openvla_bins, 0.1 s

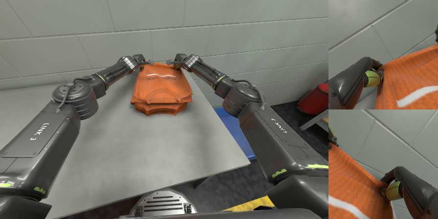R 78 -274 769, -16 23 96, -4 -97 22, 1, tips 13 43 122, 23 58 126, 3 59 126, -13 52 122, -28 52 109. L -132 -269 764, 11 21 97, 4 98 -22, 0, tips 20 -69 109, 21 -87 128, 4 -73 129, -11 -66 125, -29 -67 112. Base. Head -3 48. Camera 1283, 0 -67 -75

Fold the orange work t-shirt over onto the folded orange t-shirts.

128 128 128 128 128 128 0 128 128 128 128 128 128 128 128 128 128 128 128 128 128 128 128 128 128 128 128 128 8 128 128 128 128 124 127 128 123 129 127 121 129 129 125 127 128 128 128 128 128
